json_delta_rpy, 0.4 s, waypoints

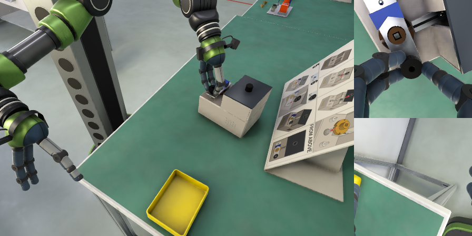R 161 -571 95, 42 -42 -80, -90 -13 -41, 126, tips 0 -75 146, 12 74 147, -12 74 147. L 465 -206 118, 17 -9 -98, 55 -82 17, 18, tips 0 18 146, 12 -17 146, -12 -17 146. Base. Camera 479 -710 522, -16 65 -74, 97 24 0

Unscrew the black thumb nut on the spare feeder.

{"right": {"position": {"x": 0.3, "y": 0.0, "z": -0.1}}, "left": {"position": {"x": -0.8, "y": 0.1, "z": -2.0}, "rotation": {"roll": 5.7, "pitch": -1.1, "yaw": -30.4}, "grip": 0.21, "thumb": {"thumb_x": 0.0, "thumb_y": 4.3, "thumb_z": 0.1}, "index": {"index_x": 0.0, "index_y": -4.0, "index_z": 0.2}, "middle": {"middle_x": 0.0, "middle_y": -4.5, "middle_z": 0.0}}, "base": {"forward": 0.0, "left": -0.2, "turn_left": 0.0}}
